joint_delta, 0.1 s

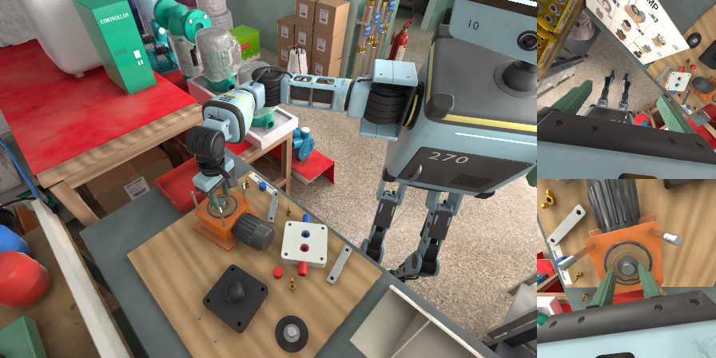R joints 116 97 -91 91 90 -93 -78, 343 -646 140, 0 1 -100, 95 -30 0, 39. L joints 150 0 -81 59 121 -115 69, 432 -20 480, 0 0 -100, 0 -100 0, 110. Torso joints 447. Base. Camera 782 -348 772, -64 -22 -74, -28 96 -3

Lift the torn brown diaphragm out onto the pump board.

R498499498500500504500500 L499500500500500500500500 B500500500
